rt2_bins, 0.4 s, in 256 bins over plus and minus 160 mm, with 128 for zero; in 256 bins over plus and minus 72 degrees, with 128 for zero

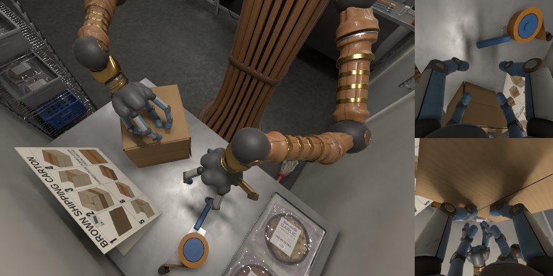R 711 -68 1119, -2 61 -79, -73 53 43, 49, tips 0 -33 177, 33 -1 178, 0 36 179, -36 0 179. L 749 173 1072, 16 -17 -97, 79 61 3, 100, tips 0 60 178, 59 0 179, 0 -60 179, -59 0 179. Base. Camera 904 208 1700, -41 -18 -89, -56 82 9

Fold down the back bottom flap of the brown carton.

0 128 128 128 128 128 128 164 128 126 129 129 128 128 128 128 128 128 128 128 180 162 91 141 143 146 125 128 128 128 128 128 128 128 128 128 128 128 128 128 128 128
